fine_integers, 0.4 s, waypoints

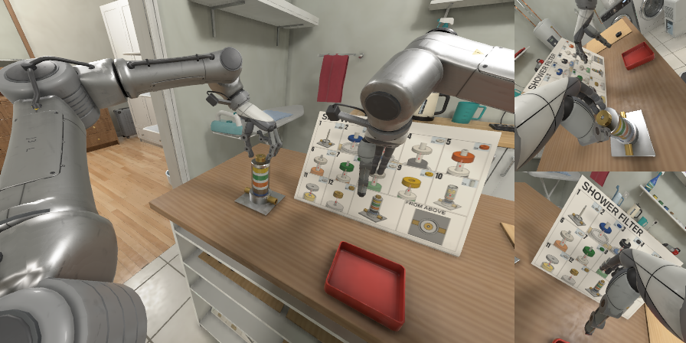R 608 87 1044, 0 0 -100, 100 0 0, 104, tips 9 -10 133, 25 112 135, 7 113 135, -11 113 131. L 578 366 1046, 1 1 -100, -36 93 1, 38, tips 14 -24 134, 26 -77 135, 7 -78 135, -11 -43 71. Head 35 28. Camera 129 56 1282, 72 51 -47, 58 -81 0
60781,8666,104421,22212,22206,-34,10370,877,-987,13310,2491,11222,13493,654,11267,13535,-1140,11306,13135,57847,36589,104584,-5721,30802,161,3760,1417,-2369,13395,2607,-7741,13535,682,-7756,13513,-1100,-4302,7090,6187,4891

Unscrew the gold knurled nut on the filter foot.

60769,8662,104431,22228,22211,-24,10370,878,-986,13311,2491,11222,13493,655,11266,13535,-1140,11305,13136,57880,36396,104599,7472,30502,62,3802,1449,-2372,13398,2607,-7684,13535,683,-7748,13514,-1102,-4303,7009,6187,4891
